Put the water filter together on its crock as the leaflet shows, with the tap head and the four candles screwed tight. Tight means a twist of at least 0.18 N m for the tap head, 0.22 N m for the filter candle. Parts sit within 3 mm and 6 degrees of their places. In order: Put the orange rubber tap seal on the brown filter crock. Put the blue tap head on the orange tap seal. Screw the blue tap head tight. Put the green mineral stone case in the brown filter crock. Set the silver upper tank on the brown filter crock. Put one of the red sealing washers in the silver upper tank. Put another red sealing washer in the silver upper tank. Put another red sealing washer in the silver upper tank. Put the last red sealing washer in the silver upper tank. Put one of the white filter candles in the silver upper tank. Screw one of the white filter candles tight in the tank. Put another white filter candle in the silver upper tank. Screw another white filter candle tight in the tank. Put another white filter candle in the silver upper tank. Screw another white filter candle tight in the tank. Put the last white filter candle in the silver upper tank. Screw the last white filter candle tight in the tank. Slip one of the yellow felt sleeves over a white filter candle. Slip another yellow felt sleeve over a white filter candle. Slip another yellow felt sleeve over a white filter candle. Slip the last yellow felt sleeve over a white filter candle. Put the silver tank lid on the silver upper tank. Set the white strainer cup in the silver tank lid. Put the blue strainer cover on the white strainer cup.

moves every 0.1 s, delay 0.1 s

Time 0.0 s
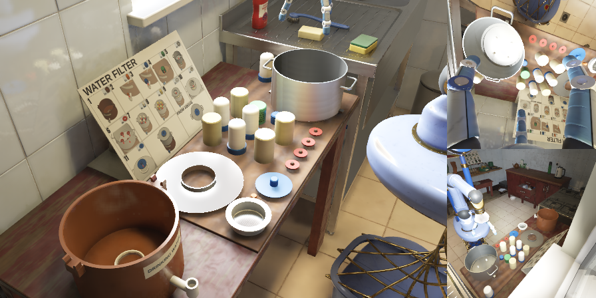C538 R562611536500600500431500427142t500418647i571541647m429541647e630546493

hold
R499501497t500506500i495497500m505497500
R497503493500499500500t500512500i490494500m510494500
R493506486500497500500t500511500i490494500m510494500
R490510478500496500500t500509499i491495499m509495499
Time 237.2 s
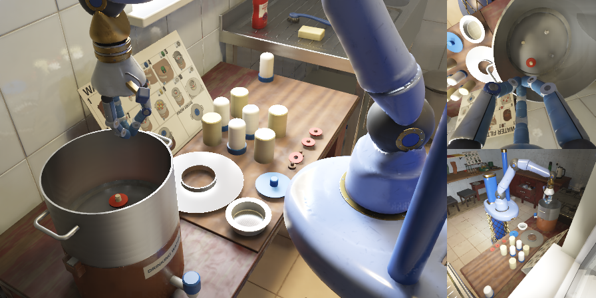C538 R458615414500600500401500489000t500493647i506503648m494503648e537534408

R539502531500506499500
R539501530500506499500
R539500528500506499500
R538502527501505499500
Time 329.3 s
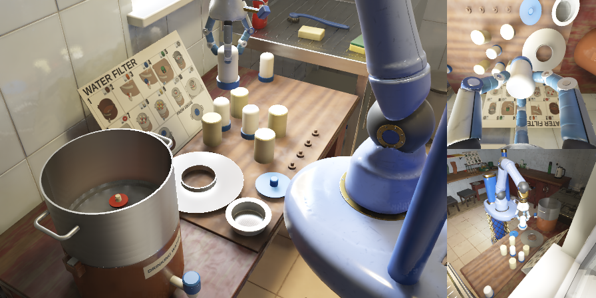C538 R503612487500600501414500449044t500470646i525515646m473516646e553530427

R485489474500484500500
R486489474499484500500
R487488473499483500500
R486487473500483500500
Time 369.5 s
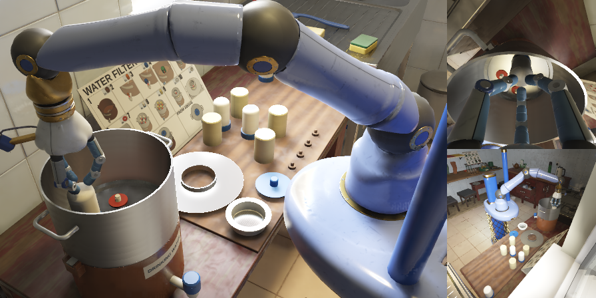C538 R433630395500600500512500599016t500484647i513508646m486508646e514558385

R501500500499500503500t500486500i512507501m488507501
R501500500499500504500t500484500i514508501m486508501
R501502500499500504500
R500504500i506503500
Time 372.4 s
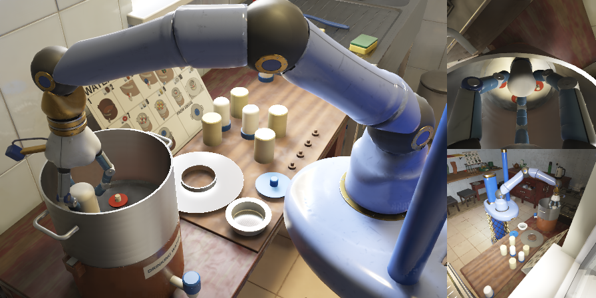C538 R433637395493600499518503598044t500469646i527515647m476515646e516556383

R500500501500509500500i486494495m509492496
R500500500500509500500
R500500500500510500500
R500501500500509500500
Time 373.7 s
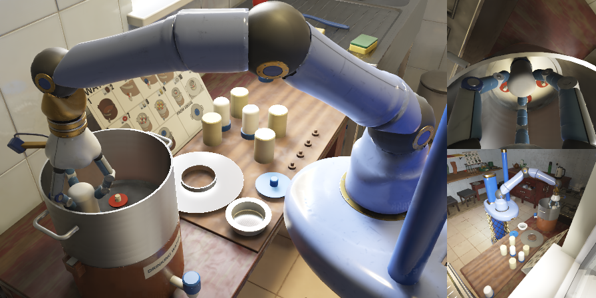C538 R433637395493600500542503591044t500469646i528513647m476515646e516557381

R500500500500507500500m512486494
R500500500500507500500
R500500500500506500500
hold
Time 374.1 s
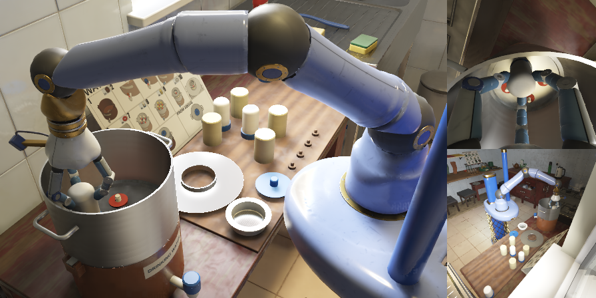C538 R433638395493600500550503587041t500470646i526513646m477514646e516558380

hold
R500500500501499500500t500510497i486496496m509491496
R500499500501497500500t500503499i495499499m503496499
R500498500500494500500t500499500i501500500m499500500
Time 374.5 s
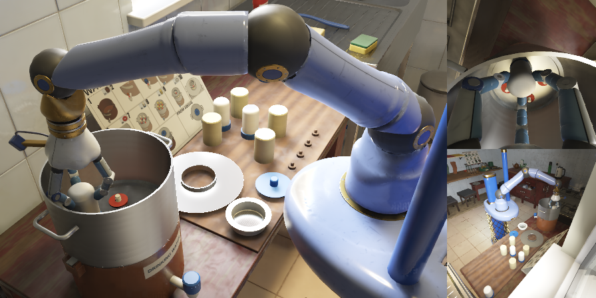C538 R433638395493600501549502587041t500470646i526513646m477514646e516558380

R500496500500490500500t500499500i501500500m499501500
R500492500501490500500t500499500i501500500m499501500
R501486500501492500500t500498500i502500500m499501500
R501480501500493499500i501500499
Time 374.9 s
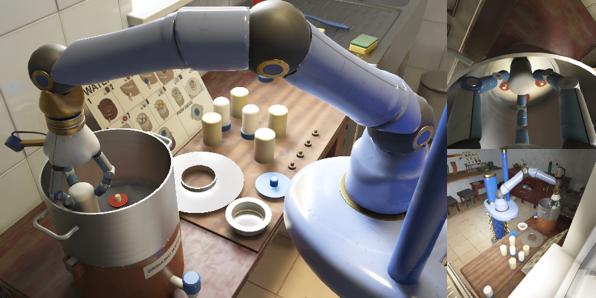C538 R433635395493600501537501593047t500468646i528514647m474516646e517557381

R502474502500493498500t500499500i502502500m497502500
R503465502500493497500
R506457502500493496500t500499500i501502500m497501500
R512461510499493496500i500502500
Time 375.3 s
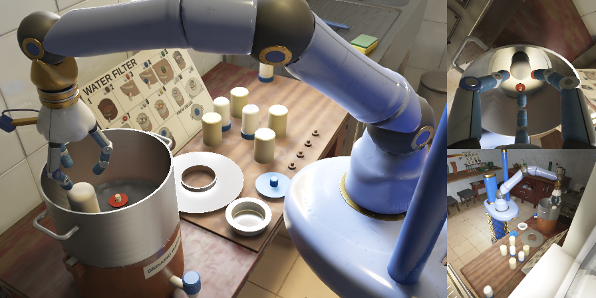C538 R434622395496600501526500596051t500466646i530516646m472517646e518554384

R518471521499492496500e509488510
R524485531500492497500i500501500
R527497537500493499500
R527502539500493500500
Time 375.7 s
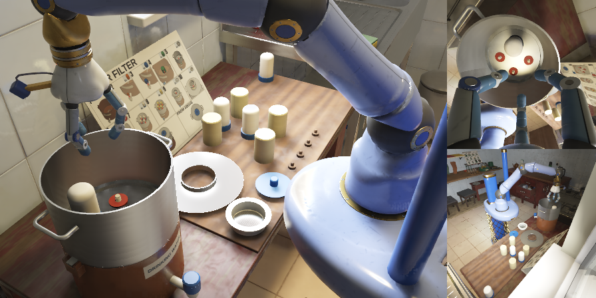C538 R443611406500600500515500599052t500466646i529517646m471517646e522548388

R526503539500493499500
R525502540501493499500
R526501540501493500500
R527499539500493500500
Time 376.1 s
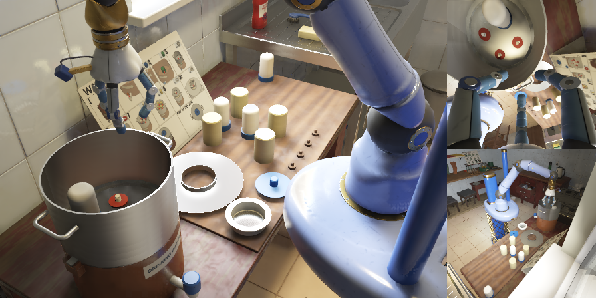C538 R454613423500600500504500600052t500466646i530517646m471517646e530540394

R527498538500493499500
R526500538500493499500e510493511
R526503540501493500500
R526504540501493500500
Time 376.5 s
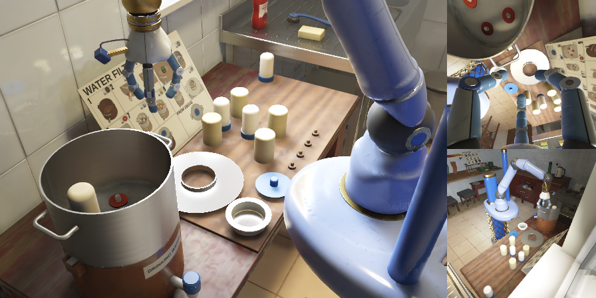C538 R466613440500600499493501600052t500466646i530517646m471517646e536536401

R526504540500493499500
R526505538500493499500
R527506538501492500500
R528507538501492500500
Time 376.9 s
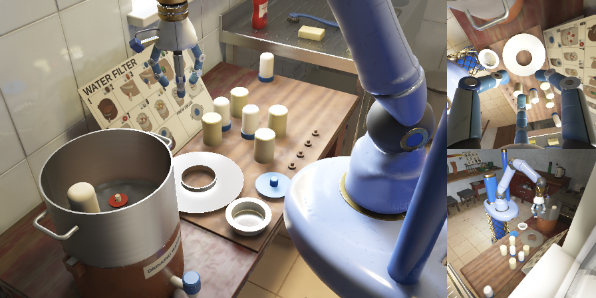C538 R477615458500600499482501598052t500466646i530517646m471517646e539534408

R527510538500492499500
R524513536500491500500
R523514534500491500500
R525515534501491500500
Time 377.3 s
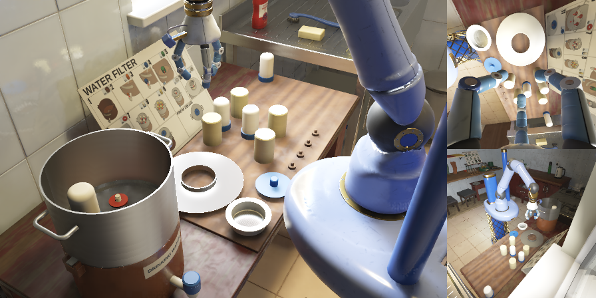C538 R489620474500600499469501595052t500466646i530517646m471517646e539534415

R526517534501491500500e495505515
R528518535500491500500
R528518537501491500500
R527518538501491500500
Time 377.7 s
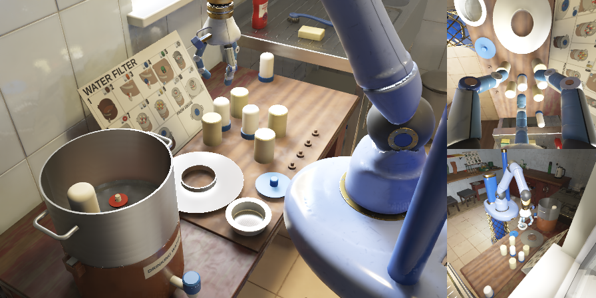C538 R500628490500600499456501590052t500466646i530517646m471517646e537536423

R526518536500491500500
R525518536500491500500
R524517535501491500500
R523519532501492500500
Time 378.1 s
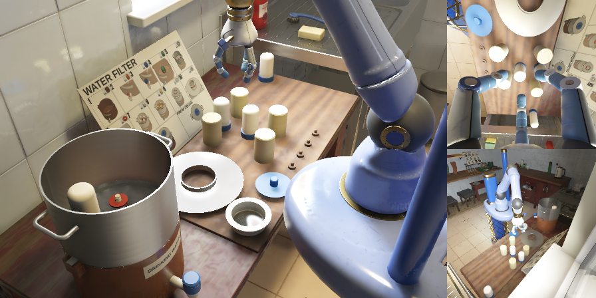C538 R512636506500600499444501583052t500466646i530517646m471517646e536541435

R521522529501493500500
R517526524501494500500
R512529516501496500500
R505530507501498500500e492514512
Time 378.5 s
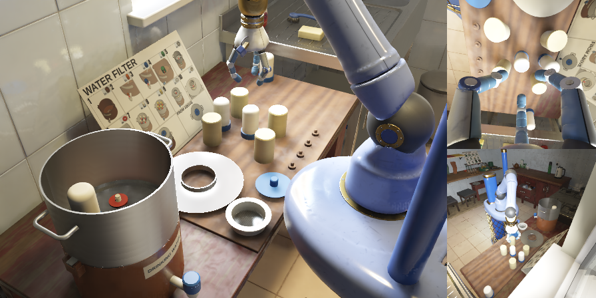C538 R520646518501600499436501577052t500466646i530517646m471517646e535547446

R501529501
R499527498
R500525498
R499521499
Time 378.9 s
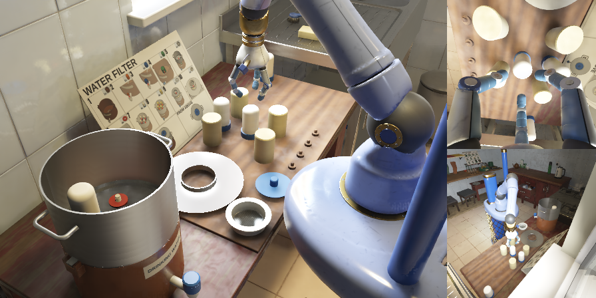C538 R520659518501600500435501576052t500466646i530517646m471517646e532552451

R499516500
R500513500
R500513500
R500511500
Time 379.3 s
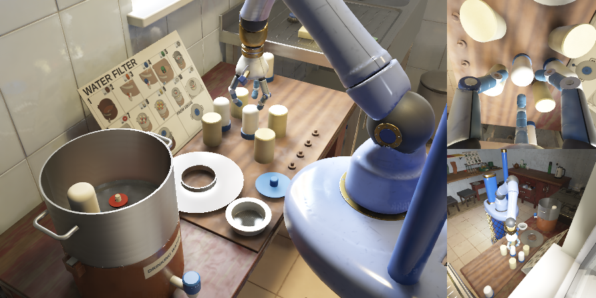C538 R520666518501600500435500576052t500466646i530517646m471517646e531556453

R500509500
R500506500
R500504501
hold
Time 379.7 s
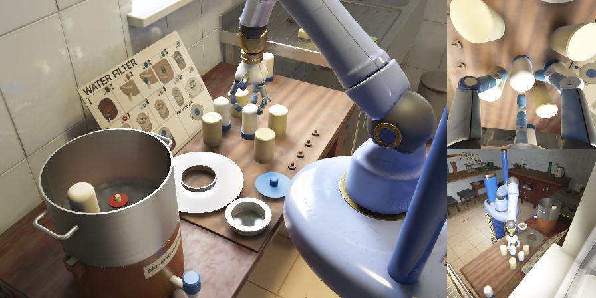C538 R520670518501600500435500576052t500466646i530517646m471517646e530558455

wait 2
R500500500t500497500i502501500m497501500
R500501500
R500502501t500498500i502501500m498501500
R501504501
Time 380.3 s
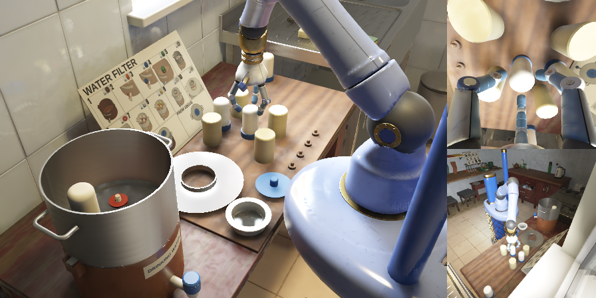C538 R520670519501600500435500576056t500463646i531518646m469518646e530558455

R501506501
R500506500
R500506500
R500505501
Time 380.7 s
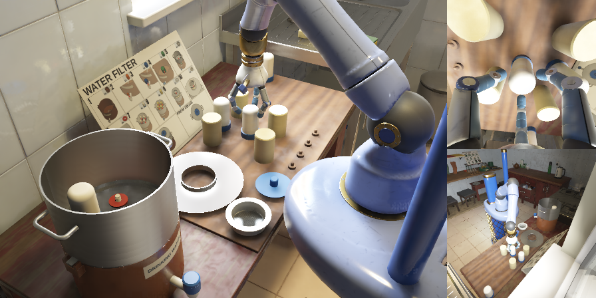C538 R520673519501600500435500576058t500463646i532518646m468518646e530560456

R500503501
R500502500
hold
hold
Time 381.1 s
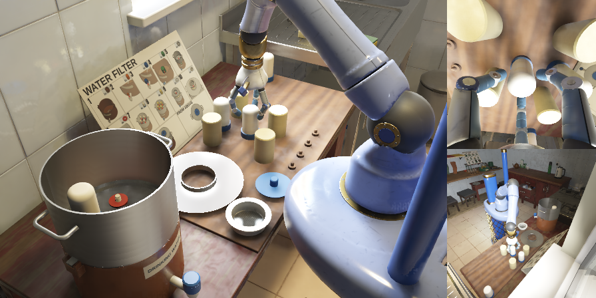C538 R520675519501600500435500576058t500463646i532518646m468518646e529561457

hold
Rt500504500i496498500m504498500
hold
Rt500504500i496498500m504498500
Rt500504500i496498500m504498500
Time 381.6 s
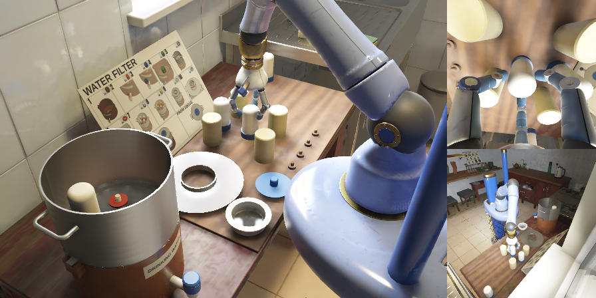C538 R520675519501600500435500576051t500466646i529517646m471516646e530561457

Rt500504500i496498500m504498500
Rt500504500i501500500m504498500
Rt500502499i497498499m503498499
Rt500506498i491494497m508495497
Rt500510496i485491494m513492494
Rt500511496m513492494
Rm513493495
Rt500510497
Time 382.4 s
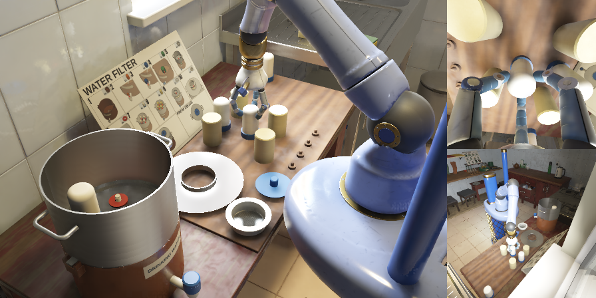C538 R520675519501600500435500576044t500470646i526515646m475514646e530561457

R500498500
R500495500
R500492500
R501486500
R501477500
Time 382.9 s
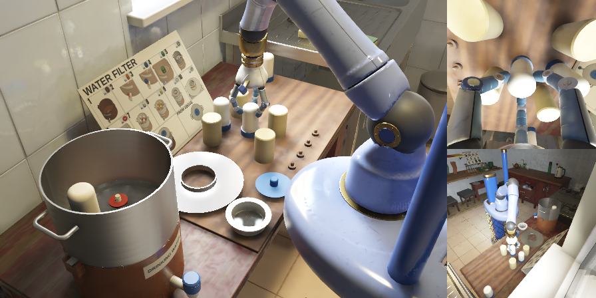C538 R520672519501600500435500576044t500470646i526515646m475514646e530560457

R501470499
R502466499
R502465499499499500500e505486488
R501464498499498500500
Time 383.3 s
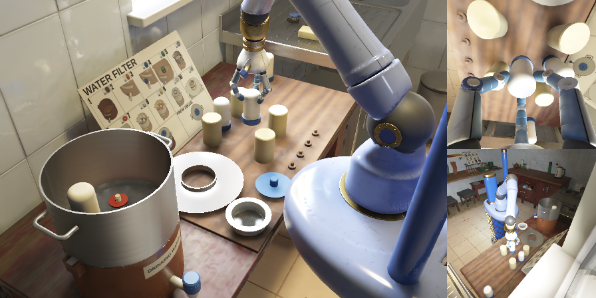C538 R521659519500600500435500576044t500470646i526515646m475514646e533554452

R500464497500495500500
R499461496500490500500
R496460495500486499500
R494461496500484499500
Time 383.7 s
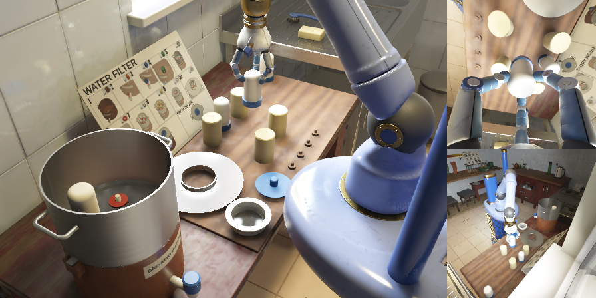C538 R521643517500600500427500568044t500470646i526515646m475514646e536546447

R493464495499483500500
R494464494499482500500
R494466491500483500500
R492468486500483500500
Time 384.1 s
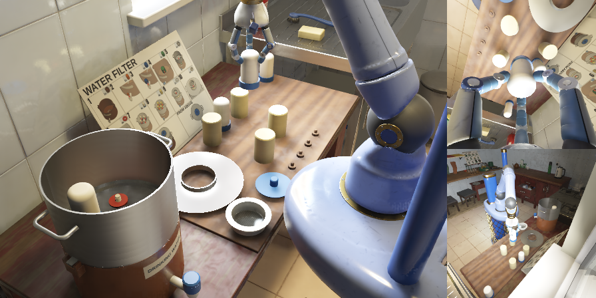C538 R518626515501600501411500546044t500470646i526515646m475514646e541541442

R491471483499483500500
R491474480499483500500
R489478477500483500500
R487482473500483499500
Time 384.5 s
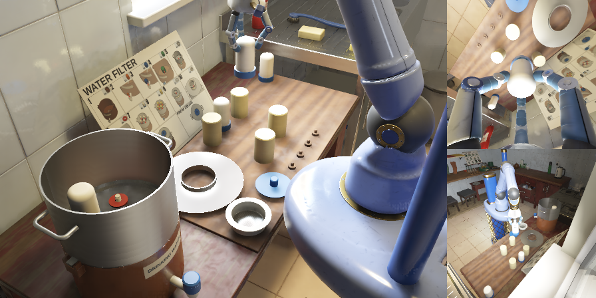C538 R514615507500600501402500522044t500470646i526515646m475514646e546535436

R485486468499483499500
R484488466499483500500
R483490465499482500500
R483491465499482500500
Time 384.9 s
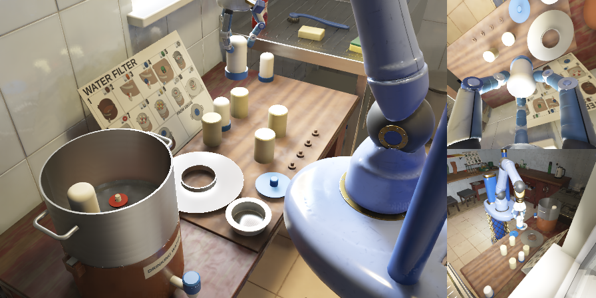C538 R508609493501600501400501495044t500470646i526515646m475514646e551531428

R483491465499483500500
R484490465500483500500
R484490465500483500500
R484490465499483500500
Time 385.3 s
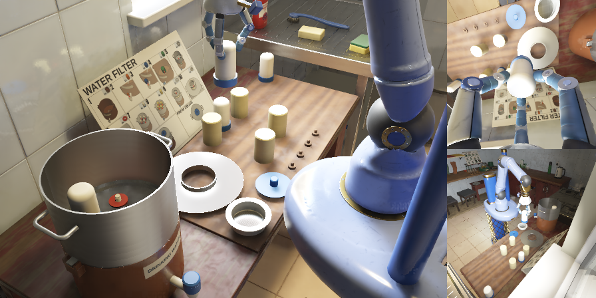C538 R501605478501600501405501469044t500470646i526515646m475514646e556528421

R484490465499482500500
R485490464499482500500
R485491464499483500500
R486491465500483500500
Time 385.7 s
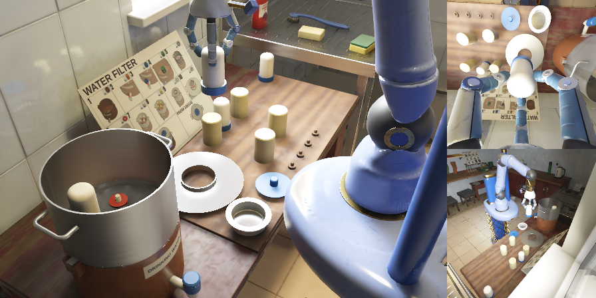C538 R494601462501600501417501445044t500470646i526515646m475514646e559526417

R486490465500483500500
R486490465499483500500
R484491466499483500500
R481493464499482500500
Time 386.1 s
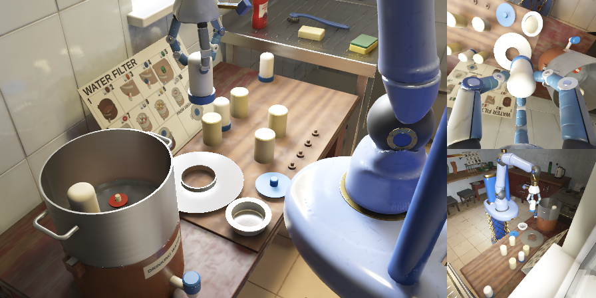C538 R488597447501600501434501425044t500470646i526515646m475514646e561526413

R479495463499482500500
R477496465499483500500
R476497465499483500500
R475498463500483501500e483504492
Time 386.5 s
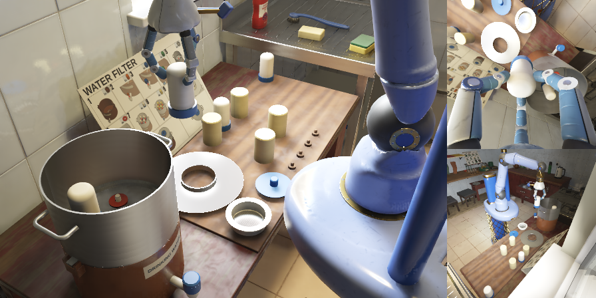C538 R479595431501600500456501410044t500470646i526515646m475514646e557527412

R474499461500483501500
R474500462499483501500
R474501463499483501500
R473501461499483501500
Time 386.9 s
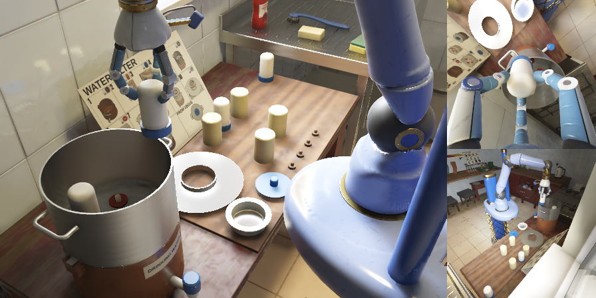C538 R467595414500600500481500402044t500470646i526515646m475514646e549529408

R474501459499483501500
R475502460499482501500
R477505464500482501500
R479510468500483501500i487491495
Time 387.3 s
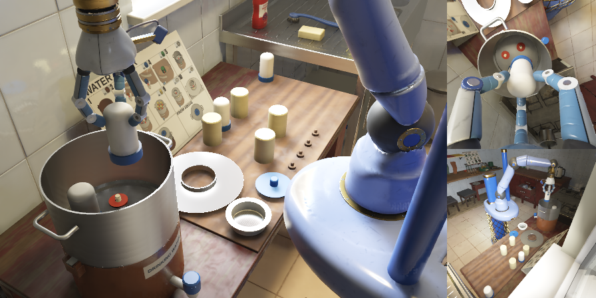C538 R456596397500600500508500400044t500470646i526515646m475514646e538534405

R485518475499484501500
R493527484499485500500
R500532490500486500500
R501534493500488501500
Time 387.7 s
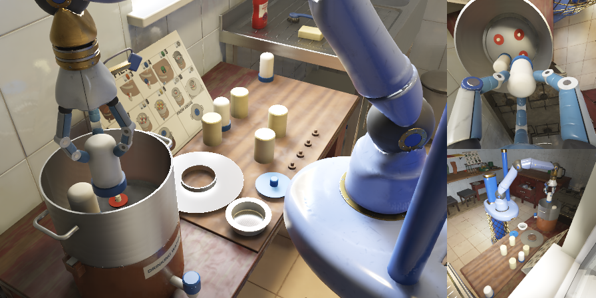C538 R450606387500600500531500405044t500469646i527515646m475514646e530539402

R502532496499492501500
R503530499499495501500e499501497
R502529501
R500528499
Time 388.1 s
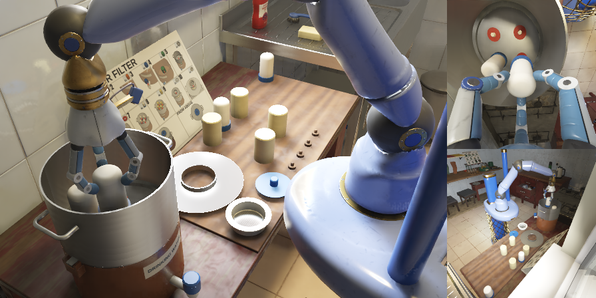C538 R451620386499600499542499409044t500469646i527515646m475514646e529540401

R499525499
R499519499
R499512500
hold
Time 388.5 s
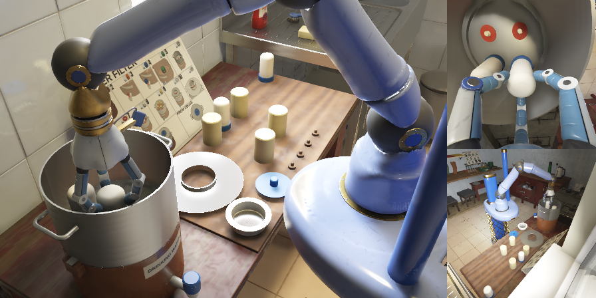C538 R451631385499600499542499409044t500469646i527515646m475514646e527542401

hold
hold
hold
R500502500
R500505500
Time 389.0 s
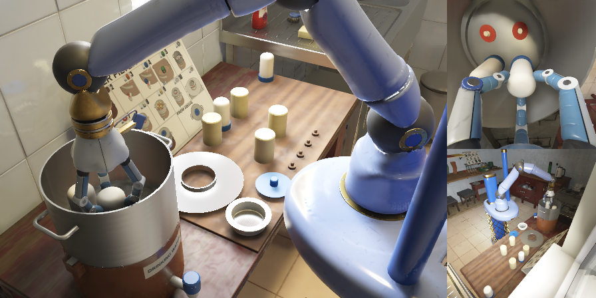C538 R450631385499600499542499409044t500469646i527515646m475514646e526542401

R501505499
hold
hold
R500499500
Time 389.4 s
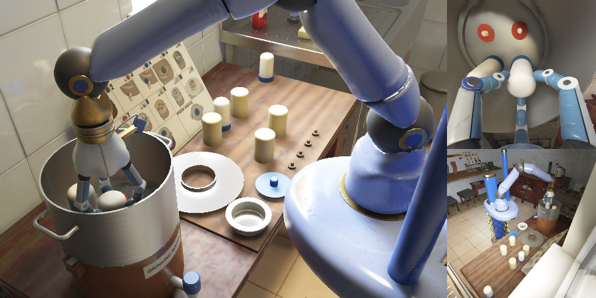C538 R451633385499600499542499409044t500469646i527515646m475514646e526542401

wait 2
R501500501
R502501501
hold
R501501500
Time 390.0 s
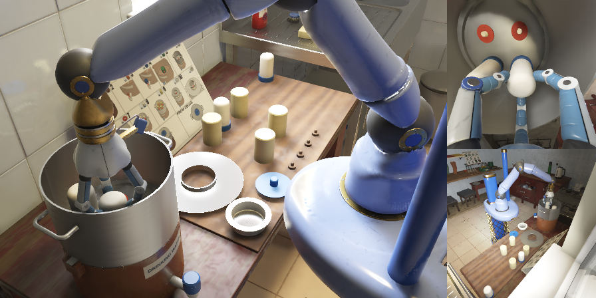C538 R451634385499600499542499409044t500469646i527515646m475514646e526542401

hold
R500502500
R500502500500501500500
R501502500500502500500
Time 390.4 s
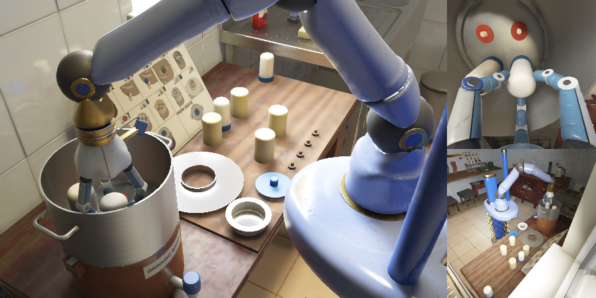C538 R451635385499600499542499409044t500469646i527515646m475514646e526543401

R501501499500504500500
R500501499500506500500
R500502499500509499500
R500502499500511499500t500511496i487492495m511493496
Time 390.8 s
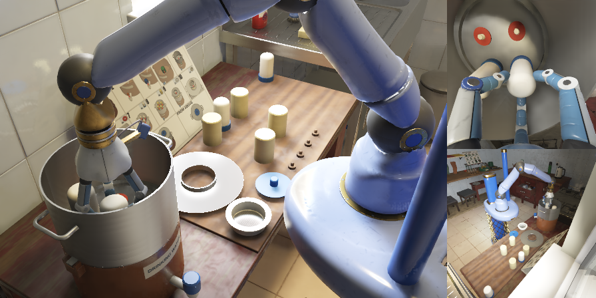C538 R451636385499600499535499406044t500469646i527515646m475514646e525543400

R501501500500512500500
R501500500500513500500
R501500500500512500500
R500500500500511500500
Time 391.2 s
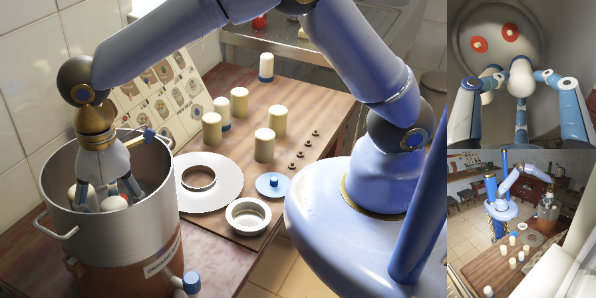C538 R451636385499600499517499401044t500470646i526515646m475514646e525543399

R501500499500509500500
R501501499500506500500
hold
hold
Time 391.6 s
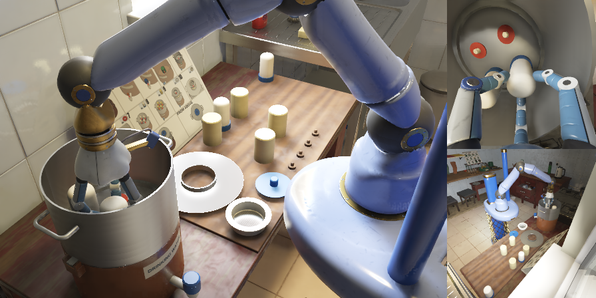C538 R451636385499600500505500400044t500469646i526515646m474514646e525543398

Rt500508498i490494497m509495497
Rt500503499i497498499m503498499
Rt500499500i501500500m499500500
Rt500499500i501501500m499501500
Rt500499500i502501500m499501500
Rt500499500m499501500
R500500500500499500500
R500497500500494500500i501501500
